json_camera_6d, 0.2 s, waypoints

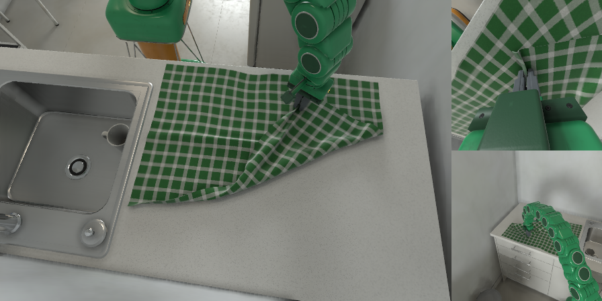R 213 -133 724, 5 33 94, 80 56 -24, 8. Camera 1564, -5 -35 -93
{"arm": {"position": [0.213, -0.133, 0.724], "rotation": [0.604, -0.759, 0.241, 0.796, 0.558, -0.237], "gripper": 0.008}}

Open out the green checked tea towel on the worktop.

{"arm": {"position": [0.216, -0.130, 0.725], "rotation": [0.604, -0.761, 0.236, 0.796, 0.560, -0.231], "gripper": 0.003}}
